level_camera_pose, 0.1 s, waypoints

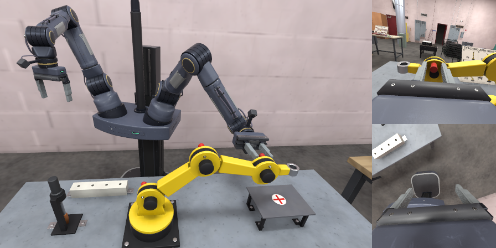R -515 284 759, 0 100 0, -97 0 23, 110. L 255 351 495, 10 -2 -99, -99 -5 -10, 36. Base. Camera 593, 2 45 89, 100 -5 0
R371571440500600500403500523110 L564588374510498401401495490036 B500500500

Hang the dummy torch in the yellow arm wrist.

L561588381511499401401495489036
